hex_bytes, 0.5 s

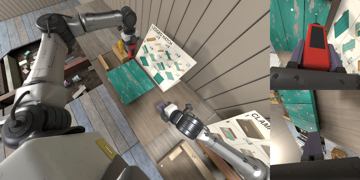R 144 502 106, -39 71 59, 39 71 -59, 0. L -24 456 496, 6 99 -13, 84 2 54, 42. Base. Head 41 68. Camera 706, 0 93 38, 100 0 0

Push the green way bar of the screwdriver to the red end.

800800800800800800FFF8037FC814800800800ACC800800800800800
